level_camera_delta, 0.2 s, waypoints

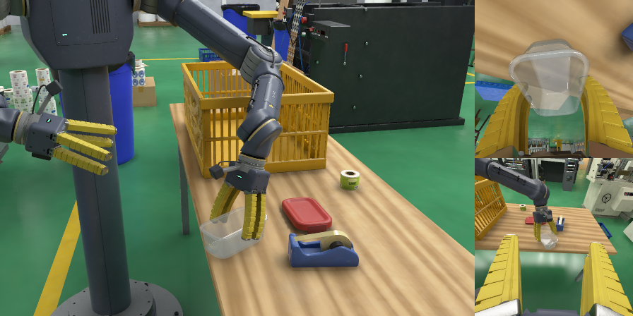R -251 330 879, 93 33 16, 16 3 -99, 110. L -9 557 957, -25 94 -24, 68 0 -73, 87. Camera 603, 0 37 93, 100 0 0

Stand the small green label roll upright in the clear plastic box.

R500500500 L501500506501509500484
